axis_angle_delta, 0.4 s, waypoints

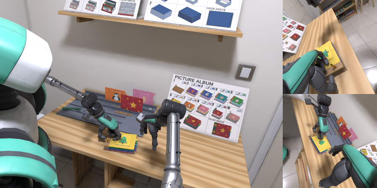R 481 19 168, -1 -2 -100, 6 100 -2, 86, tips 15 -4 124, 24 97 126, 6 97 125, -10 41 66, -21 39 60. L 385 230 23, -6 -5 -100, -85 52 3, 20, tips 17 -22 106, 17 -71 107, 6 -44 74, -10 -40 65, -21 -39 58. Base. Camera 147 -502 679, 42 78 -45, 89 -44 8

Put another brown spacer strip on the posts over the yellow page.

right position: -0.1 0.0 0.1; gripper: 8.5; thumb: 0.0 0.0 0.0; index: 0.0 0.0 0.0; middle: 0.0 0.0 0.0; ring: 0.0 0.0 -0.1; little: 0.1 0.0 0.0
left position: 0.0 0.0 0.9; gripper: 1.9; thumb: 0.1 -0.1 0.0; index: 0.0 0.0 0.0; middle: 0.0 0.0 0.0; ring: 0.0 0.0 0.0; little: 0.0 0.0 0.1
base: 0.0 0.0 0.0
